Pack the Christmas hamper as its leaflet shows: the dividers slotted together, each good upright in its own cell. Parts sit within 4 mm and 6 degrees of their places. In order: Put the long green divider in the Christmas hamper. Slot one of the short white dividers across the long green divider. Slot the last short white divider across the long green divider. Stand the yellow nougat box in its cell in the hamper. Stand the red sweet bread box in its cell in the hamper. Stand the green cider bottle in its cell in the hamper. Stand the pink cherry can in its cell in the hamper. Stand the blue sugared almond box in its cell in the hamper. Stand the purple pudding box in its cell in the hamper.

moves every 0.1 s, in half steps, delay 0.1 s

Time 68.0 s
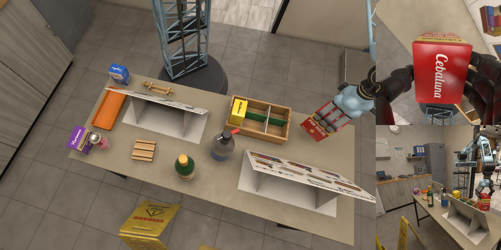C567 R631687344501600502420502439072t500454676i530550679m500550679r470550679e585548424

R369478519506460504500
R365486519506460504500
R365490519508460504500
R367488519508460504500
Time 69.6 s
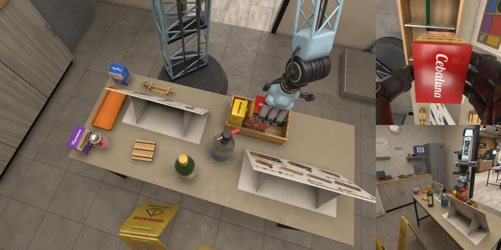C567 R571688353493599508472506404072t500454676i530550679m500550679r470550679e557526414

R500514500
R504510494
R506508490
R504510492
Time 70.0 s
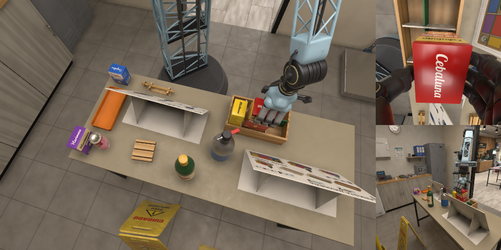C567 R571692352492599508472505404072t500454676i530550679m500550679r470550679e557529412

R500514500498500498500
R492524510494500496500
R487534519490500492500
R487544521488500490500
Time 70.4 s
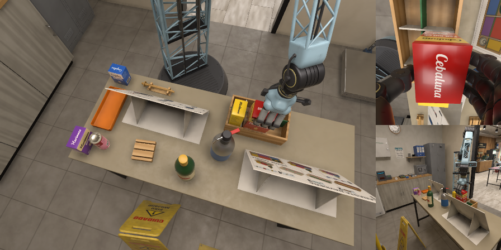C567 R571695352494600506473504404072t500454676i530550679m500550679r470550679e557531411

R487546519488500490500
R492544512492500494500
R496538504
R500528500
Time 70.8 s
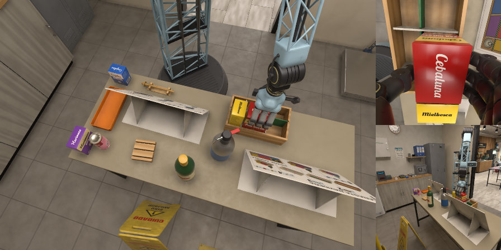C567 R569705355499600498473498404072t500454676i530550679m500550679r470550679e555533408

R498520500
R500510498
R500506500
hold
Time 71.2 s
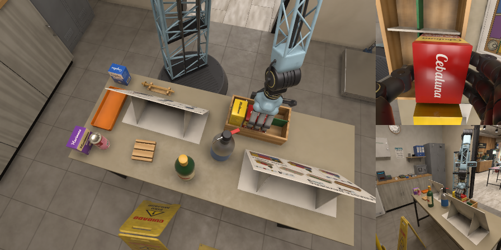C567 R569711355499600498473498404072t500454676i530550679m500550679r470550679e555537406

hold
R500504500t500514497i500492499m500492499r500492499
Rt500499500i500499500m500499500r500499500
Ri500501500m500501500r500501500
R500502502
R500500502t500501500
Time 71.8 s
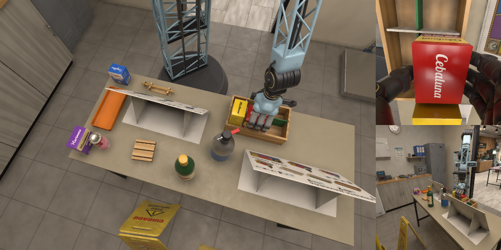C567 R569711355500600498473498404077t500452675i530552679m500552679r470552678e555538405

Rt500499500i500501500m500501500r500501500
Rt500496500i500504500m500504500r500504500
R500498502t500488500i500509500m500509500r500509500
R500496502t500485500i500511499m500511499r500511499
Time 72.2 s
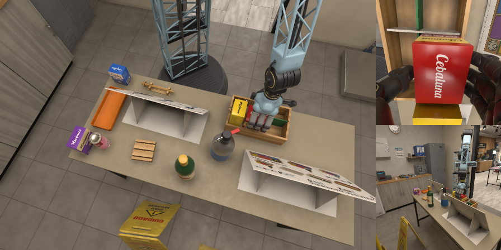C567 R569711355499600498473498404082t500449676i530555679m500555679r470554679e555538405

R500490500t500487500i500509499m500509499r500509499
R500482500t500493500i500504499m500504499r500504499
R500468500i500501500m500501500r500501500
R500448500i500499500m500499500r500499500
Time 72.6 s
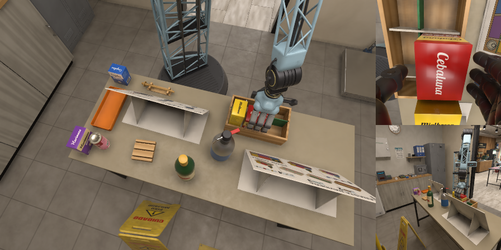C567 R569708355499600498473498404104t500436676i530564678m500564678r470564678e555536406

R498430496
R490406492
R477386485i500499500m500499500
R459380472
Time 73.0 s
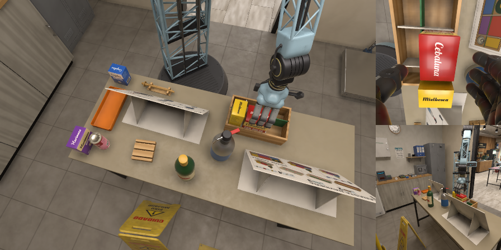C567 R568692354500600498473498404104t500436676i530563678m500563678r470563678e552526412

R440390460
R422410445
R409428431
R399446424502502500500
